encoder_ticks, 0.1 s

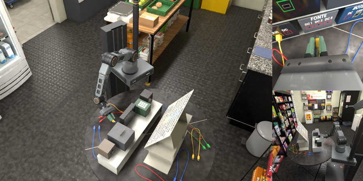R joints 71 58 96 91 57 21, 373 -436 102, 88 3 -48, 11 -98 15, 12. Torso joints 520. Base. Camera 1315 -996 1535, -53 45 -72, 64 77 1
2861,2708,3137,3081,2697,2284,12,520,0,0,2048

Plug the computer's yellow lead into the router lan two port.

2863,2736,3036,2999,2726,2316,0,520,0,0,2048
